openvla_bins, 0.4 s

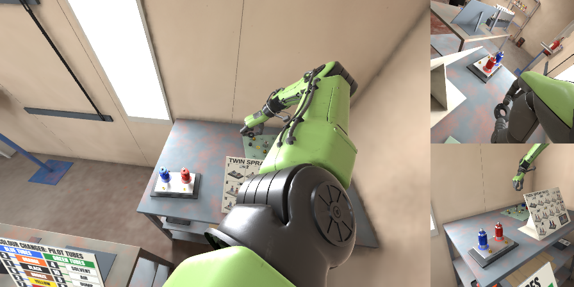R 172 -38 814, 0 64 76, -100 6 -6, 16, tips 17 25 107, 18 67 108, 6 45 64, -10 42 57. Base. Head -52 50. Camera 1691, 0 -64 -77

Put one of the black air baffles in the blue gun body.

127 128 128 130 128 126 2 128 128 128 128 128 128 128 128 128 128 128 128 128 128 170 128 128
